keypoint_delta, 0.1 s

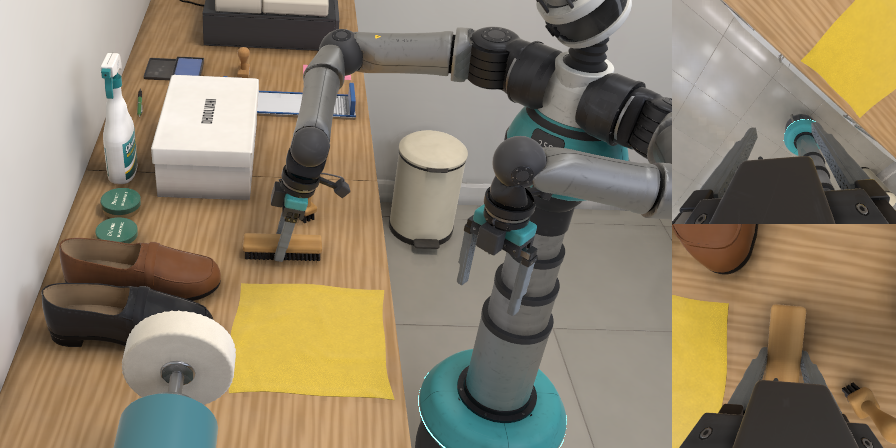R -41 979 1214, -20 98 -1, -5 0 100, 44. L 281 798 909, 0 100 0, -73 0 68, 80. Camera 999, 4 60 80, 100 -7 0

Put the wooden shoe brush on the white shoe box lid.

R500478500499500514501500486 L500500500
